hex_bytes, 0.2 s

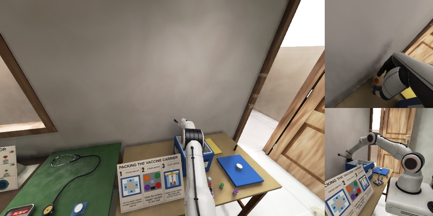R 251 820 902, -11 98 14, 80 1 61, 20, tips 21 37 177, 21 96 178, 9 62 105, -14 57 93, -31 55 85. Base. Camera 900, 0 47 88, 100 0 0

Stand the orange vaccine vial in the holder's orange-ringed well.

7DB83E87A800800800DAF7FF813800800800800800800800800800800800800800800800800
